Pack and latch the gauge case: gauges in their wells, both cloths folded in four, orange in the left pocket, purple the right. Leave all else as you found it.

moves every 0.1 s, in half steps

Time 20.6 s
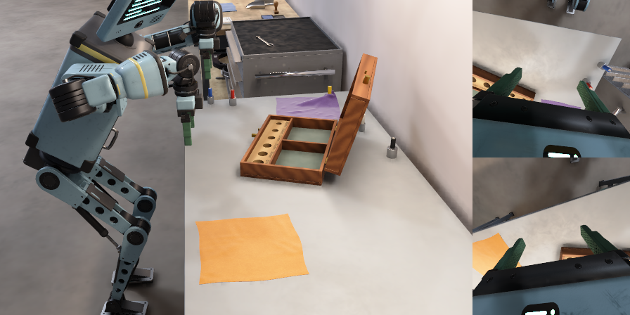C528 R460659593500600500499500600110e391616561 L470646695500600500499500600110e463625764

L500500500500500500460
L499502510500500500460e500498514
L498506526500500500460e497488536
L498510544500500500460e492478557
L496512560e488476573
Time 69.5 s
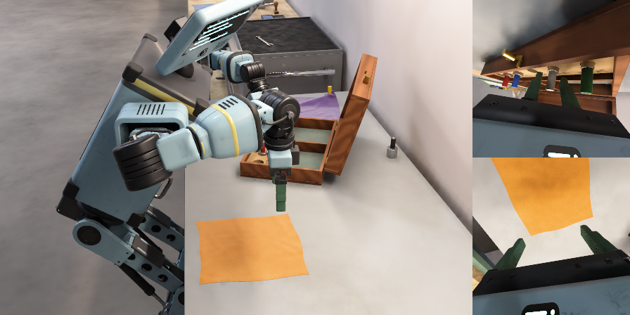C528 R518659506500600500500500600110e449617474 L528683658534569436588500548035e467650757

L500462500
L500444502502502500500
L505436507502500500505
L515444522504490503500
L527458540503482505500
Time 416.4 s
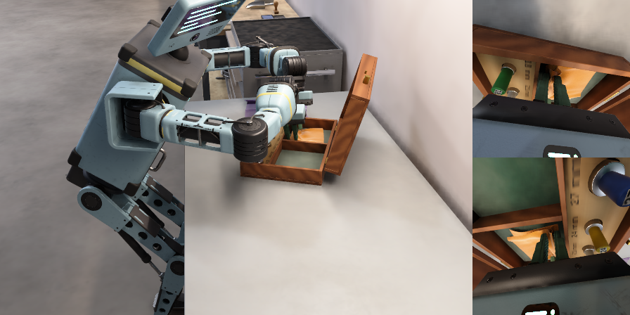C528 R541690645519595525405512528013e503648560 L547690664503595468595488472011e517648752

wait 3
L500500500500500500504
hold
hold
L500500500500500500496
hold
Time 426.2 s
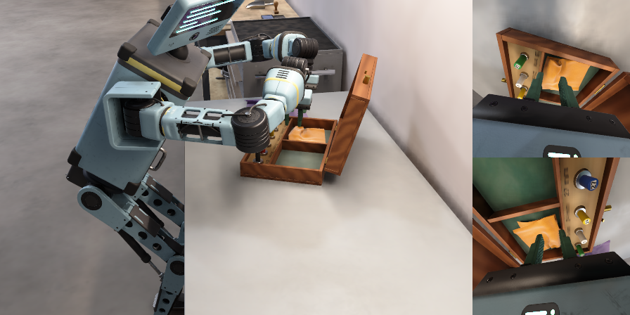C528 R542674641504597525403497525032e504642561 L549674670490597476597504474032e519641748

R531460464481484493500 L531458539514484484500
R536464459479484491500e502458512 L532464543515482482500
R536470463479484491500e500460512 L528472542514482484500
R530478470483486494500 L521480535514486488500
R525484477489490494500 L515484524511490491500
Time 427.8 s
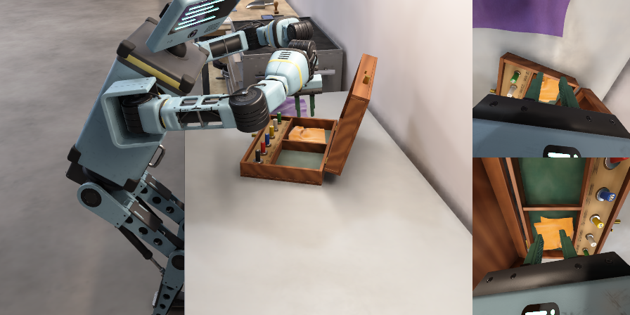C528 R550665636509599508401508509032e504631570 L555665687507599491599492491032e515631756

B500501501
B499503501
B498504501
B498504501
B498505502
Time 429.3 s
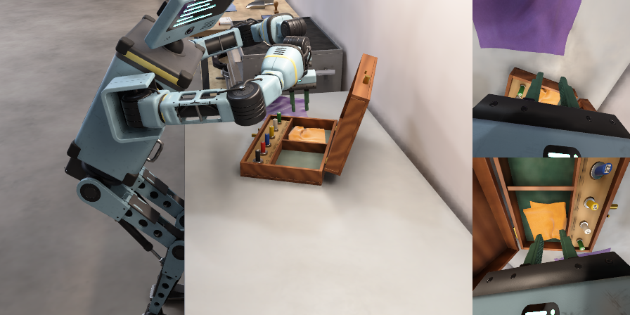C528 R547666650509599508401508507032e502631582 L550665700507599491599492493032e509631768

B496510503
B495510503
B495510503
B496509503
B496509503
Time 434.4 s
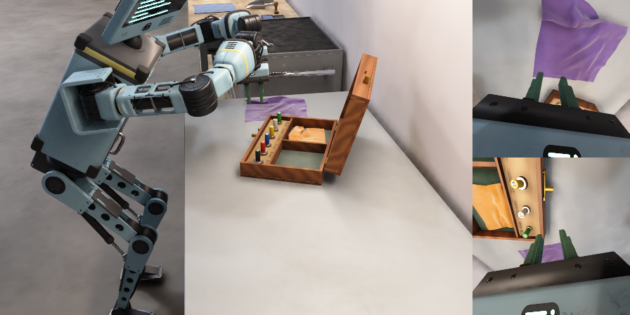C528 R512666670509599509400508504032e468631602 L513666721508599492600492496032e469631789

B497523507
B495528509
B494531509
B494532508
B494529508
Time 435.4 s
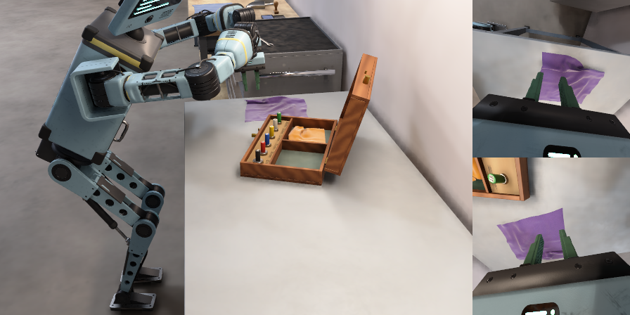C528 R509666702508599509400508499032e469631631 L508665753508599491600492501032e461631818

hold
hold
hold
hold
hold
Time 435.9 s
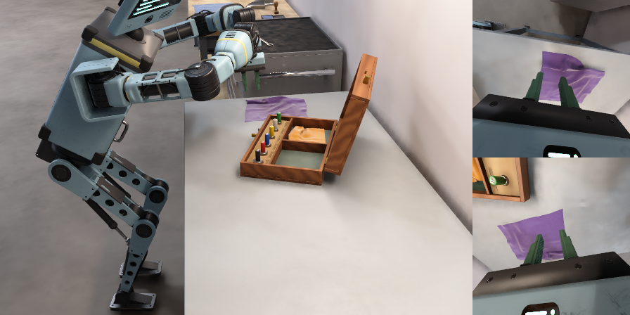C528 R509666701508599509400508499032e469631631 L508665752508599492600492501032e461631817

R502502500 L502502500
R510508501 L510508499500506500500
R520518503500500502500 L520518499500510502500
R530526504499498504500 L531526496501516504500
R538534505499498504500 L539532497501520504500
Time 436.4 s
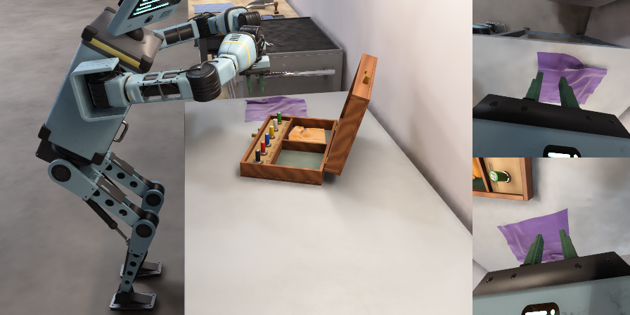C528 R514670702506599509400506498032e470633633 L513670751505600492599494492032e463632815

R542538506499498504500 L547536498499522504500
R544538506499498504500 L549540497499524504500
R546540506499498504500 L549540497501526504500
R546540504501498504500 L549540499501524504500
R542536506501498504500 L545536498502522502500
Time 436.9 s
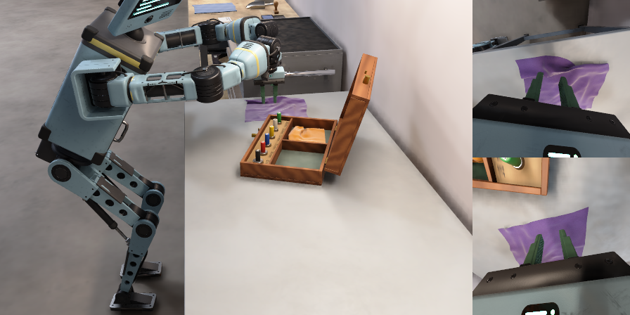C528 R526681704501600509400501496032e472638643 L527680751498600491595499470032e468637805

R536530505500498502500 L537530497502518502500
R525522506 L527522498500514500500
R518514503500500500500 L518516501500510500500
R510508501 L510508501
hold
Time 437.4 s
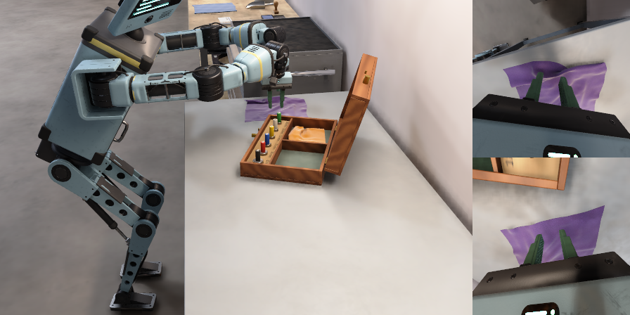C528 R531685705500600509400500496032e472640651 L532685751496600492592500460032e470640797

hold
hold
R500502500500500500495 L500502500496500501495
R500506500 L500504502492500503500
R502510500 L501506506489500505500
R502512500 L501508508487500506500
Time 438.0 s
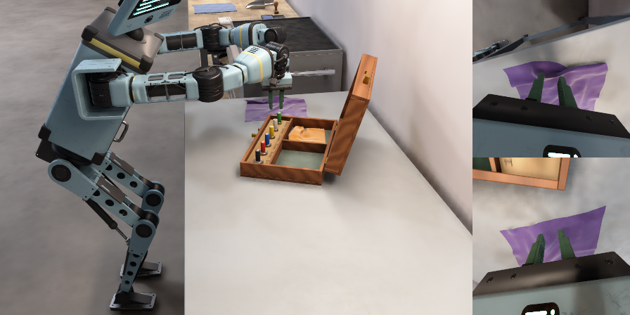C528 R531686705500600509400500496027e472640651 L532685751495599488592500460027e470641799

R500512500 L501508508485500508500
R498514500 L501508508483500508500
R500514498498500502500 L499510508483500508500
R500514498 L499510508483500508500
R500514500 L499510508483500508500
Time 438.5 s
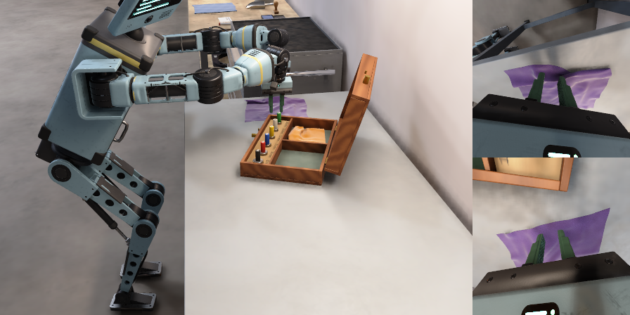C528 R531690705499600508400500495027e472642652 L532688753488596473592500460027e469645801

R500514500 L499510506485500506500
R500514500 L498514500489500505500
R500514500 L495520493
R500514500 L494520487
R500510500 L494516487
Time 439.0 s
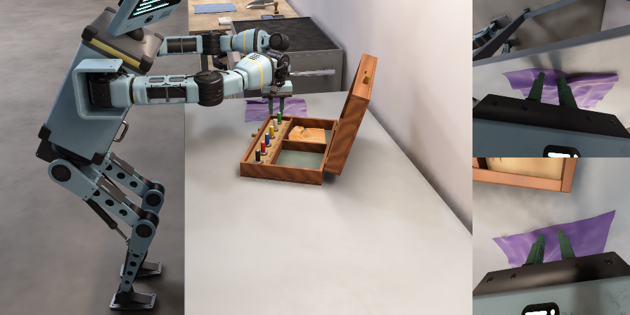C528 R531694705499600508400500495027e472644651 L531692753485592464592500460027e469649802

R500508500 L493510489
R500506500 L495504491
hold
hold
hold
R500504500 L500504500
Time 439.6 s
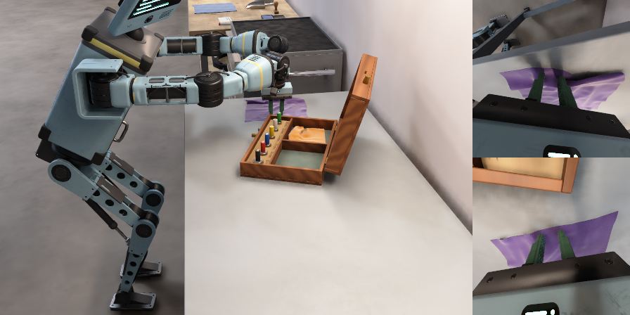C528 R531695705499600508400500496027e472645651 L530694751485592464592500460027e468650802

R500510500 L500512500
R500514500 L500514500
R500512500 L500512500
R500512500 L500512500
hold
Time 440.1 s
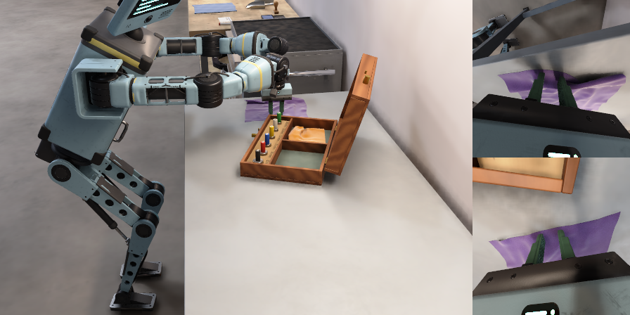C528 R531696705500600508400500496027e472646651 L530695751485592464592500460027e468651802

R500510500 L500510500
hold
R502508500500498500492 L500510500500500500492
hold
L500510500500500500490
hold
R500508500500500500496 L502508500500500502504
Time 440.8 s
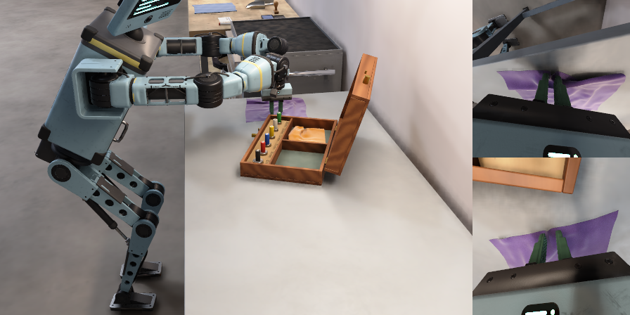C528 R531696705500600508400500495019e472646651 L530695751485592464592499460012e468651802

hold
R502510500 L500510500
hold
R502508500500500502494 L500510500500500500493
hold
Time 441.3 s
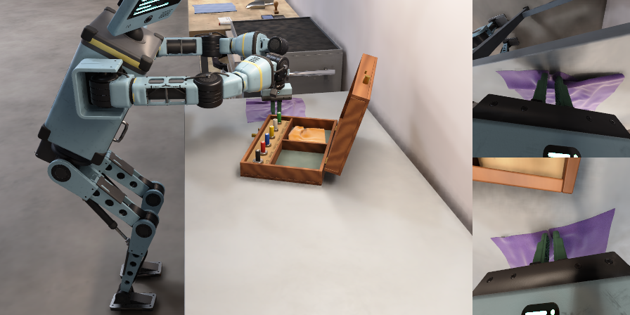C528 R531696705499600508400500495009e472646652 L530695751485592463592499460015e468651802

R502508500500500500500
hold
R500510498500500500497 L500510500502500500497
hold
R500508500500500500504 L500510500500500500505
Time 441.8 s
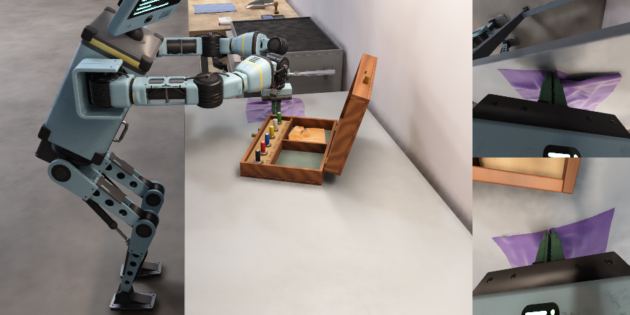C528 R531696705500600508400500495003e472646651 L530695751485592464592499460002e468651802

hold
R500510500500500502495 L500510502502500502495
hold
hold
hold
R500508500
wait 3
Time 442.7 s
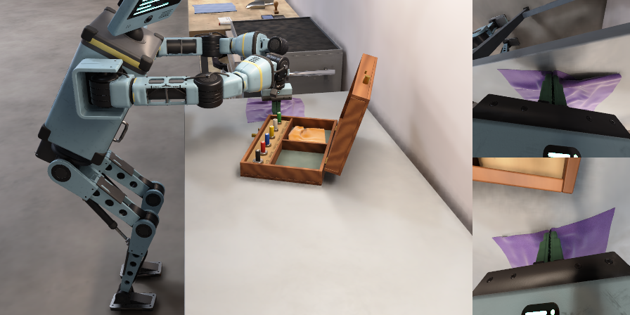C528 R531696705500600508400500495002e472646652 L530695751485592464592500461002e468651802

R500504498 L500508502500496500500
R500498498 L500504502500492500500
R500488498500502500500 L499500504500488502500
R500480498 L499496504500484502500
R501476496502502500500 L497490504500480500500
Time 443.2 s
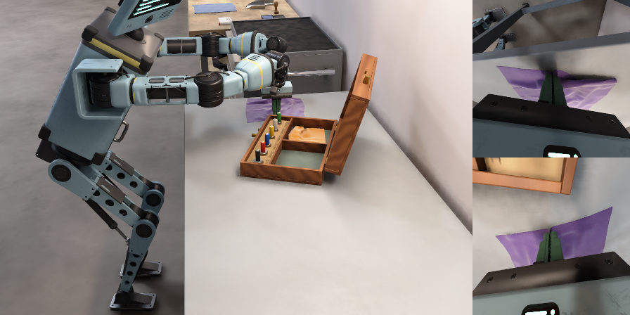C528 R531693704499600508400500496002e472645651 L530694752488592462596500471002e467651805

R499476496502502500500 L497488504500480500500
R499474496 L499488504500480500500
R498474498 L501488504500480500500
R496474497500500498500 L499486504500480500500
R496476499501500496500 L499486504500480500500
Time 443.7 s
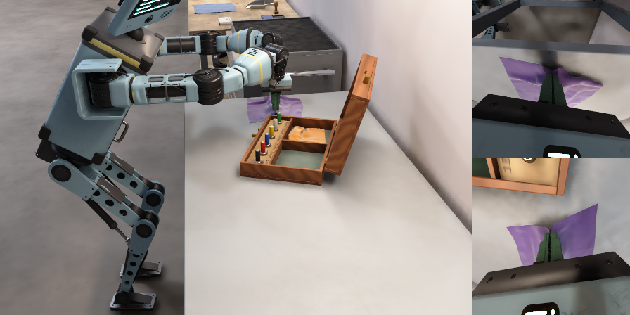C528 R531686703501600509400501497002e472642649 L530691753496592461599500490002e465651810

R496476499501500496500 L499486504500480500500
R498476500 L499486504500480500500
R498476500501498496500 L497480506500486498500
R496476501 L495474505500492498500
R496474499499498496500 L493468507501496496500
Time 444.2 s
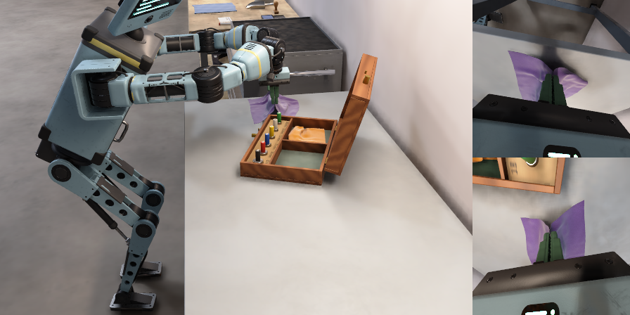C528 R530680703504600509400504496002e472639647 L529686754502592461600499502002e463649815

R496474499 L493466507501498496500e494480515
R496476499501500496500 L493466507499498496500e494480517
R496476499501498496500e497484490 L491466505499498496500
R496476499501498496500 L490468503501498496500
R496472501501498496500 L492464503501498494500
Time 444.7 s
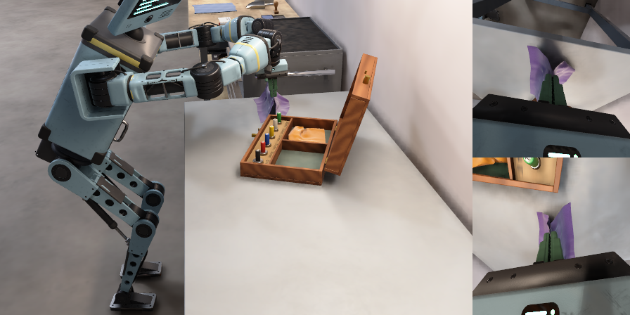C528 R529673703507599509400508494002e472635645 L527676756507592461600494505002e461644819

R496476501501498496500 L490468503501498494500
R496474501501498496500 L490466501501498494500
R494476499501498496500 L488466500501498496500
R494476499501498496500 L490466501499498496500
R496478499501500496500 L492470501499498494500
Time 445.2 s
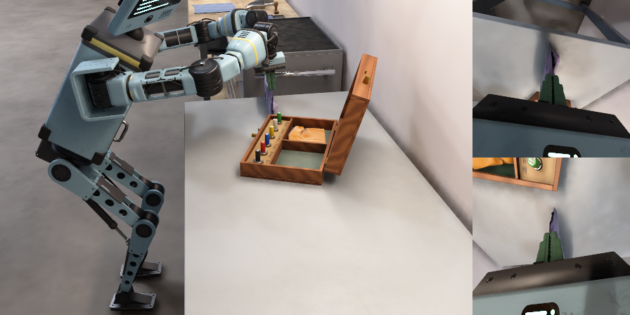C528 R527666703511599510401512493002e471632643 L524667756513591461599489507002e459641822

R496480501501500496500 L492474499
R498486500499498496500 L494480499501498496500
R498490500 L496488499
L498494502
hold
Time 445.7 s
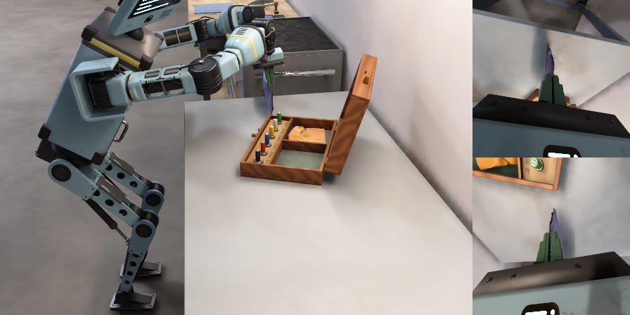C528 R527663703513599510401514492002e471630642 L523663756516591462599486508002e459640823

L500500500
hold
hold
hold
hold
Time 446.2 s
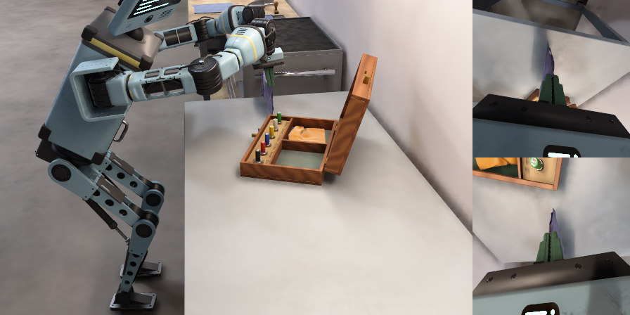C528 R527663703513599510401514492002e471631642 L523663756515591462599486508002e459640823

hold
hold
hold
hold
hold
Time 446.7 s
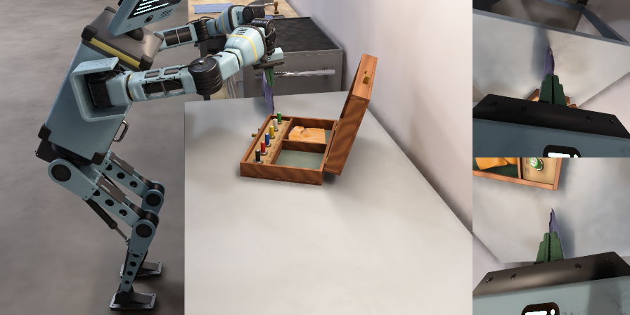C528 R527663703513599510401514492002e471631642 L523663756515591462599486508002e459640823

R500502500500498498500 L494502501500496498500e497510508
R502506500501494496500 L488504500501494496500
R500508500501490494500 L480508501501490494500
R498504502503488494500 L476506499501488494500
R494514501501488494500 L472516498501488494500
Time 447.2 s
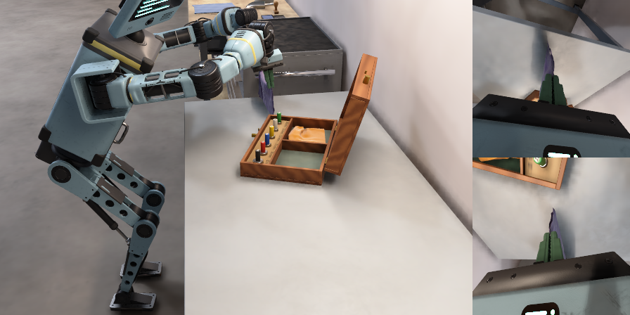C528 R526665704516598512403518485002e471633640 L518665756523591464597482515002e456642827

R494518501501488492500 L472518498501490494500
R490520501501490492500 L472520498501490494500
R484522498501492494500 L470520498501492494500
R478522495503494494500 L469522494501494492500
R477524493503494492500 L467524491503494492500
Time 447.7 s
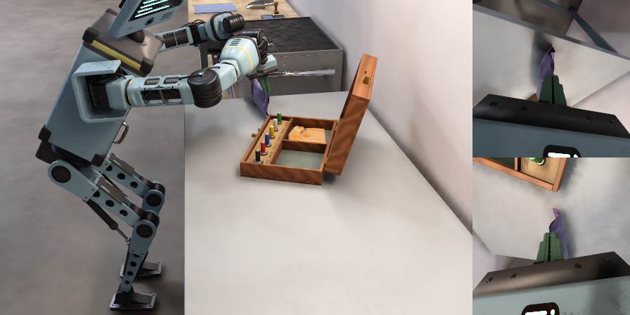C528 R522671703522596515406525477002e471638633 L510670754532589467594475523002e451644833

R477524493501496492500 L469526490503496494500
R477526493501496494500 L471526492501498494500
R478526495501496494500 L473526494501498494500
R478526495503498494500 L473526494501498492500
R477526495503500494500 L475526492503498492500
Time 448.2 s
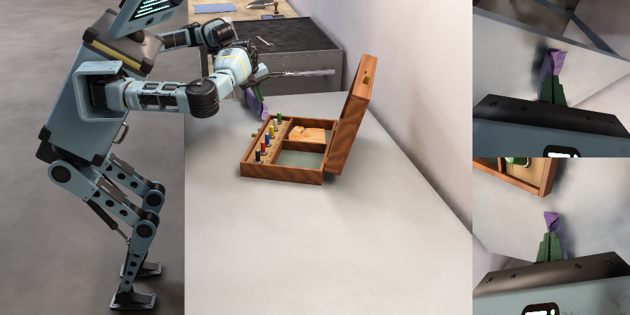C528 R517677701527595517408531475002e469643625 L502677752537588469592469525002e448648836

R477528495501500494500e489512474 L475526492503498494500e493504507
R477528493501498494500e489510474 L475526492501500494500
R477526493503498494500 L475526494501500494500
R475526494503500494500 L475526494503500494500
R475524492501500494500 L475524492503500494500
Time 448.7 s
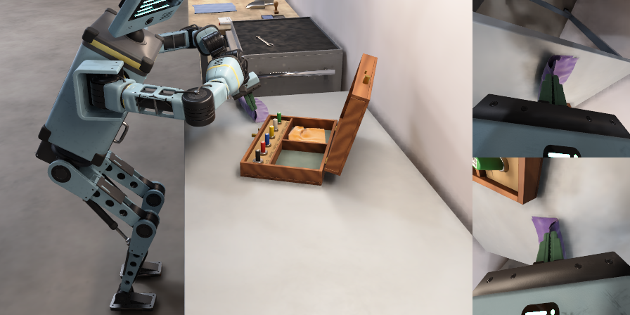C528 R509685699533593519410537475002e466647618 L495684750543586472590463524002e446650837

R473524492501498492500 L473526492501500494500
R473524492501500492500 L473524492501500492500
R473524492501500494500 L473522492503500492500
R473522492503500494500 L473520492503500494500
R471518492503500494500 L471518492501500494500
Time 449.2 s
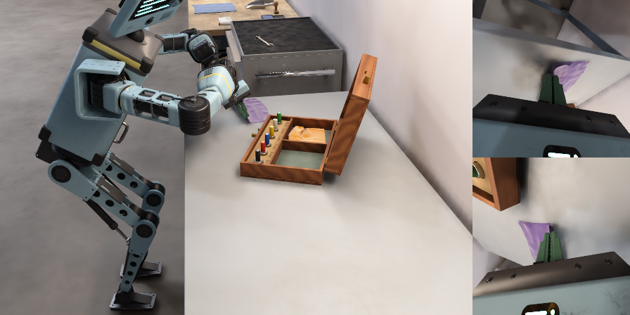C528 R503690697538590520413543476002e463651612 L488690748548583473587457524002e446654837

R471514492501500496500 L471516492
R473510492 L473510494500500498500
R475508492500500498500 L475508494500500498500
R478504495 L479506493
R484502496 L484502496
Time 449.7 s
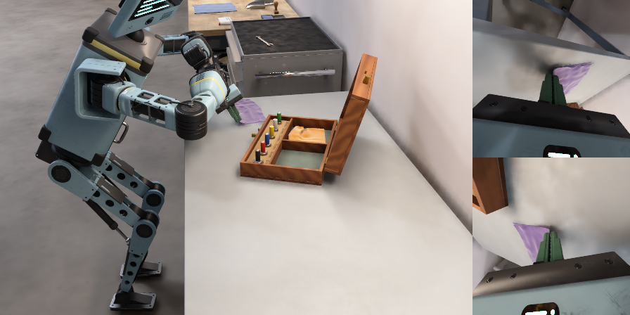C528 R495693695541589521414545476002e460653608 L481693746550582473586455524002e446656837

L494500499
hold
hold
R500500500500500498516 L500500500502500498516
hold
L500500500500500500500
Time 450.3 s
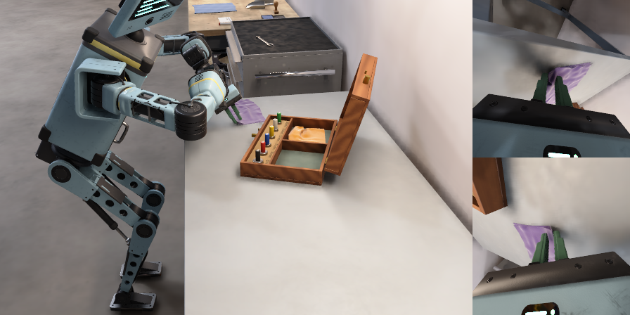C528 R495693695541589521414546476017e460654608 L480693746551582474586454523018e446657836

L500500500
hold
hold
R498486500499500506500 L498486498497500506500
R496472501496500514514 L498472498496500512514e504474501
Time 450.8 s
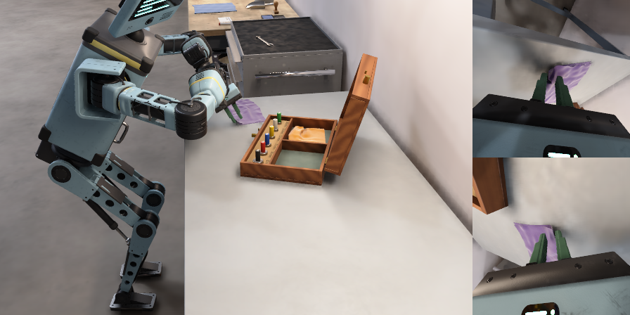C528 R495691695539590520413543476018e460653608 L480691746548583473587457524018e446656837

R493464505496502518500 L505466497496502516500
R489464507497506518500 L513466496497506520500
R489472509500516516500e513476520 L519472495499514518500
R491482507502524514500 L523480495502522512500
R491488509504526513500 L527484496505528511500
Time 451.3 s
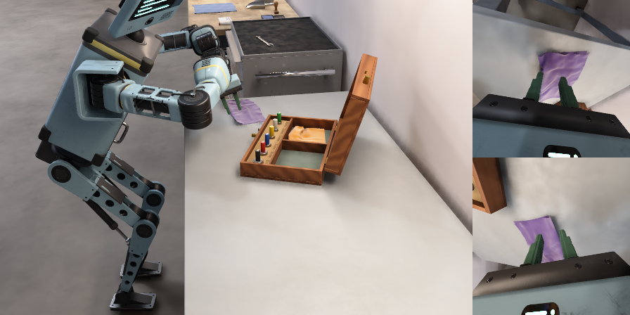C528 R492684697527595516405529488032e464647613 L485684745532589468595471513032e448650836

R490488511505526511500 L531486494505528511500
R490488511505528511500 L535488493505526511500
R490488513505528511500 L537488493505526511500
R492490515505526511500 L535488493505528511500
R494490517505526511500 L535490493505528511500
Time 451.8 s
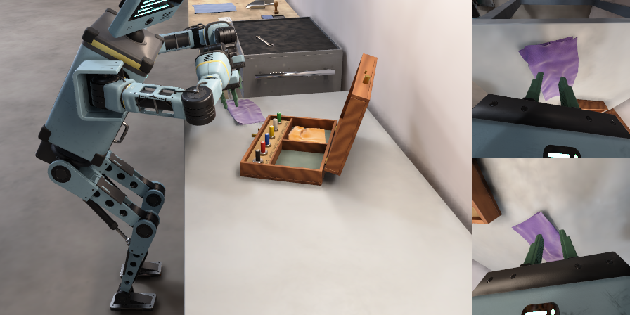C528 R489681700521597514403519514032e466646618 L494680743513593466597481486032e454648830

R494492515505528511500 L533492493505526509500
R496494516505528509500 L530492490505526509500
R497494518507528507500 L526494489505528507500
R499496518508528503500 L524498489505528505500e523490465
R501498518508528503500e504496513 L522500487506528503500e521490465
